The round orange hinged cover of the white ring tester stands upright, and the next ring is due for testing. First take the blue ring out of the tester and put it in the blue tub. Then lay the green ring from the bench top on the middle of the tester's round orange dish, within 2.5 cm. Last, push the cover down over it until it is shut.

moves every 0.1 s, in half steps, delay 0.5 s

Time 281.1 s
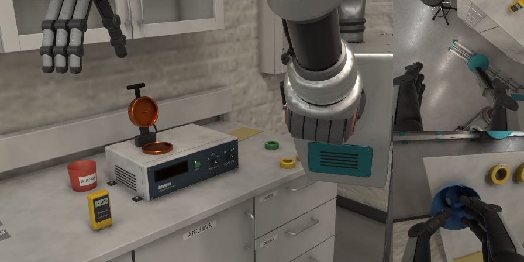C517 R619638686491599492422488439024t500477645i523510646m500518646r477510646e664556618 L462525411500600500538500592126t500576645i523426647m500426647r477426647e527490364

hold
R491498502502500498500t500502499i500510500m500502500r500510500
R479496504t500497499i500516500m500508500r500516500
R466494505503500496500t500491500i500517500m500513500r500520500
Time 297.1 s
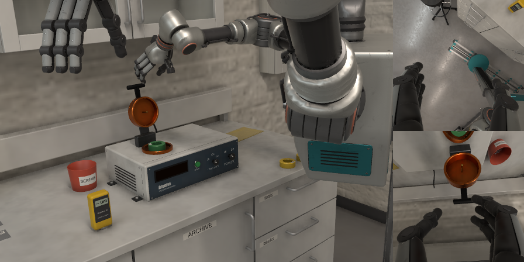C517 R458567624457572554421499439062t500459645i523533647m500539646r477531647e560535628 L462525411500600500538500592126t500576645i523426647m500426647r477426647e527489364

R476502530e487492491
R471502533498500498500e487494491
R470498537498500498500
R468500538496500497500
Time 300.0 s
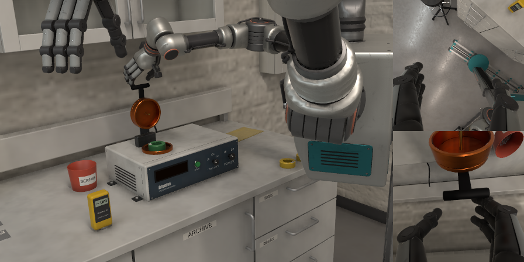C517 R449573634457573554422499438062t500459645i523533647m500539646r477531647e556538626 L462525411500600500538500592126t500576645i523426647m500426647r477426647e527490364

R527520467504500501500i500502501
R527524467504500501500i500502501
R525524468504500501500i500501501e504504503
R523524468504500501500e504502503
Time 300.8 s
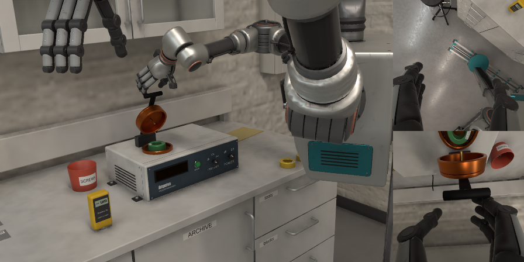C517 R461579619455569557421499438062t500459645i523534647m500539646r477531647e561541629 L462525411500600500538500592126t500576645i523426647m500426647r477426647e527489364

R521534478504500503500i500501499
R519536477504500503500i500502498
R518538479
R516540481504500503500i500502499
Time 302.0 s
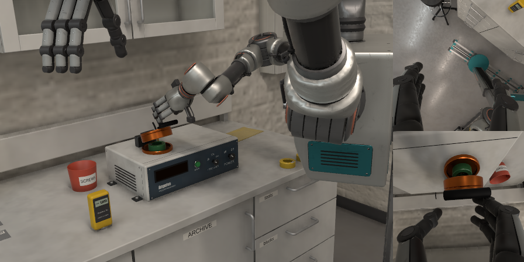C517 R473602604451562562421500438062t500459645i523533647m500539646r477531647e559553629 L462525411500600500538500592126t500576645i523426647m500426647r477426647e527490364

R500514498i500504498
hold
Ri500504499
Ri500503500
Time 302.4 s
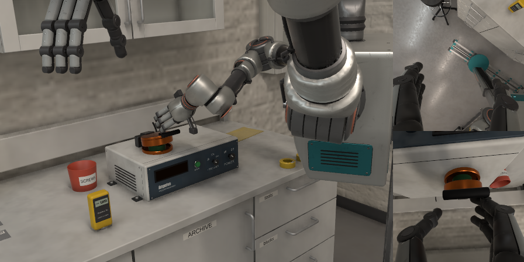C517 R474608602451560563421500438062t500459645i523530648m500539646r477531647e558556628 L462525411500600500538500592126t500576645i523426647m500426647r477426647e527489364

Ri500501501
R502502500500500502500i500498502
R502506500
R502512498i500497500
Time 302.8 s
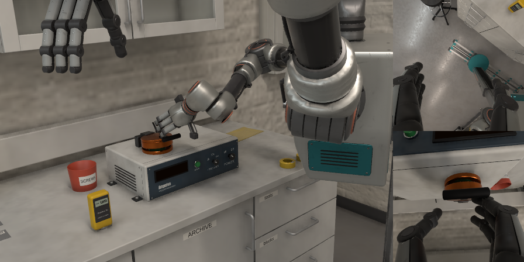C517 R474610602451560563421500438062t500459645i523534646m500539646r477531647e557557628 L462525411500600500538500592126t500576645i523426647m500426647r477426647e527489364

R502516498502500502500i500496499
R500516500i500495499
R500516500i500496499
R500516500i500498499
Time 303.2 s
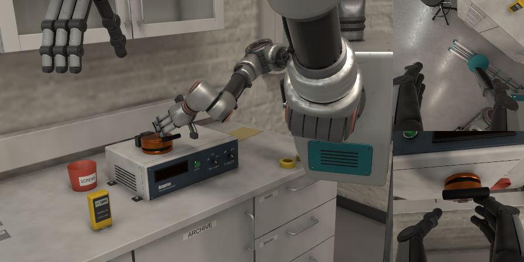C517 R475610602450560563421499438062t500459645i523535647m500539646r477531647e558558628 L462525411500600500538500592126t500576645i523426647m500426647r477426647e527489364

R500512500502500500500i500501500
R502514500i500503500
R502514500i500506501
R500514500i500506501
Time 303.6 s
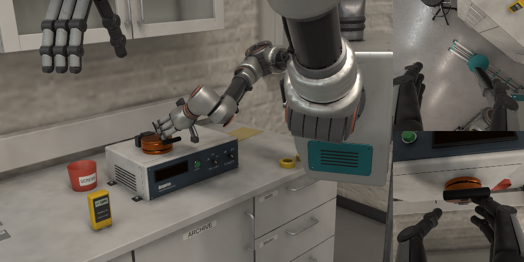C517 R475614602450559563421499438062t500459645i523530646m500539646r477531647e557560628 L462525411500600500538500592126t500576645i523426647m500426647r477426647e527489364

hold
Ri500504501
hold
Ri500503501
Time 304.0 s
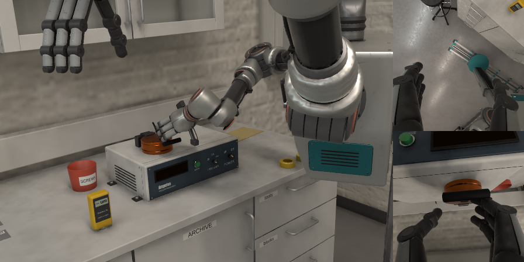C517 R475615602449558564421498439062t500459645i523532646m500539646r477531647e557561628 L463525411500600500538500592126t500576645i523426647m500426647r477426647e527489364

Ri500502501
hold
R500510498i500508500r500509500
R500502498t500494500i500515500m500506500r500514500
R498490500503498496500t500489500i500524499m500511500r500518500e496484499
R498474498t500484500i500529498m500516500r500519500
R501460496t500482500i500529496m500517500r500519499
R510456492499500496500t500481500i500515499m500517500r500516499
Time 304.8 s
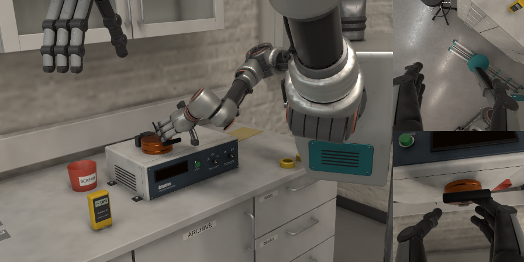C517 R475615602449558563421497439062t500459645i523532647m500539646r477531647e558561628 L463525411500600500538500592126t500576645i523426647m500426647r477426647e527489364

R516456489497500495500t500483500i500509501m500514500r500518499
R524462482493500495500t500486500i500501503m500513500r500510501
R531466478489500492500i500503502r500506501
R534468474490500490500r500503500
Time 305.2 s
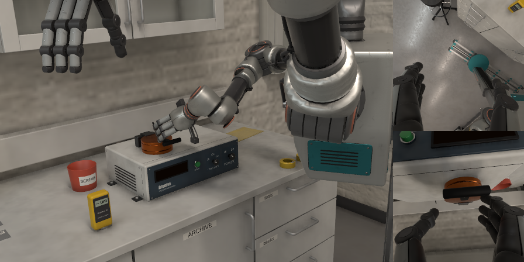C517 R475610602449558563422499438092t500445645i523563645m500555647r477555647e558558628 L462525411500600500538500593126t500576645i523426647m500426647r477426647e527489364

R534468472490500490500t500498500i500502500m500501500e504472499
R535466470489502492500
R534466472489502492500
R531470476489500492500
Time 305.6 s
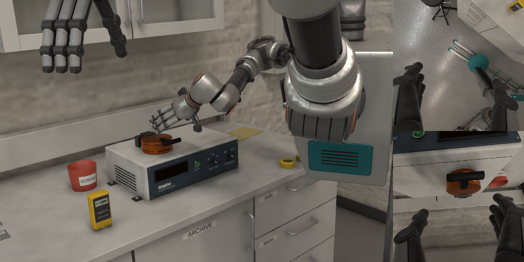C517 R480601598451564560422499438126t500427646i523572647m500573647r477571647e560553630 L462525411500600500538500592126t500576645i523426647m500426647r477426647e527489364

R529474479491500492500
R524480484493502493500
R519484487493502495500
R510492492496500497500
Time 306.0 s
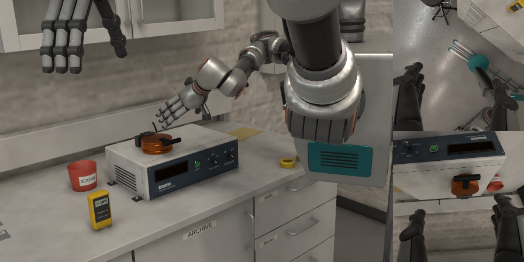C517 R488594591456571555422499438126t500425645i523574647m500574647r477573647e561548630 L462525411500600500538500592126t500576645i523426647m500426647r477426647e527490364

hold
hold
hold
hold
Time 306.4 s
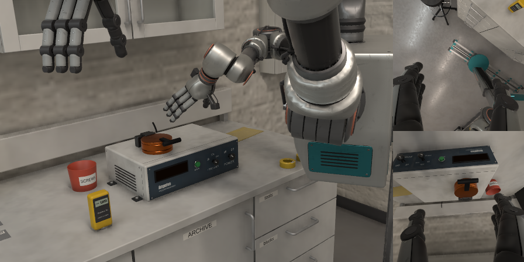C517 R493590588459576550422499438126t500425645i523574647m500574647r477573647e562545630 L462525411500600500538500592126t500576645i523426647m500426647r477426647e527490364

hold
hold
hold
hold
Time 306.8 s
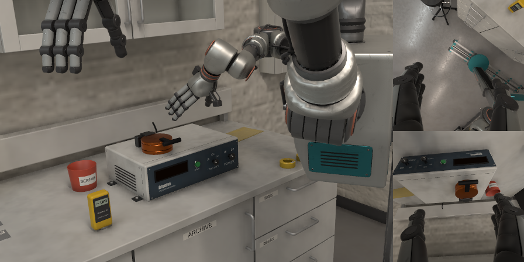C517 R494590587460576550422499438126t500425645i523574647m500574647r477573647e562545630 L462525411500600500538500592126t500576645i523426647m500426647r477426647e527490364

hold
hold
hold
hold
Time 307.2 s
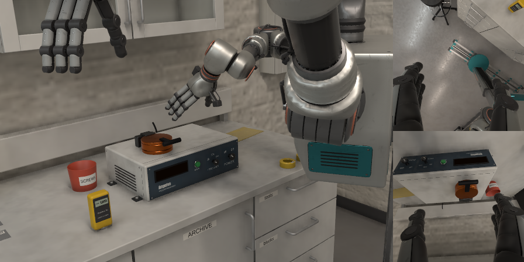C517 R494590587460576550422499438126t500425645i523574647m500574647r477573647e562545630 L462525411500600500538500592126t500576645i523426647m500426647r477426647e527490364

hold
hold
hold
hold
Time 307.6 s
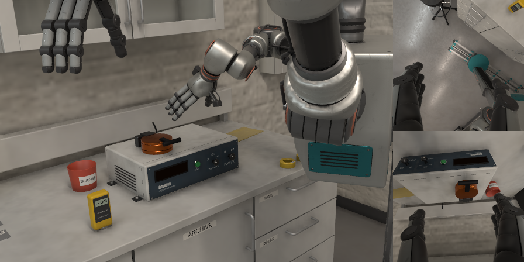C517 R494590587460576550422499438126t500425645i523574647m500574647r477573647e562545630 L462525411500600500538500592126t500576645i523426647m500426647r477426647e527490364

done
